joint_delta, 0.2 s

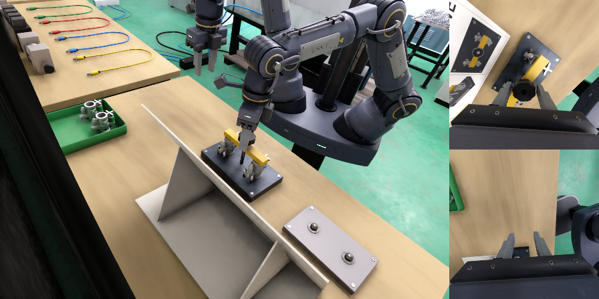R joints 37 3 33 98 -22 79 -72, 382 -327 1032, 0 0 -100, -95 30 0, 40. L joints -50 58 -26 58 6 78 134, 507 -102 963, 0 0 -100, -97 -22 0, 53. Torso joints 455. Base. Camera 1045 99 1425, -67 -32 -67, -52 85 11

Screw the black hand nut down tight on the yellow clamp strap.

L494504486498512503564460 B500500500
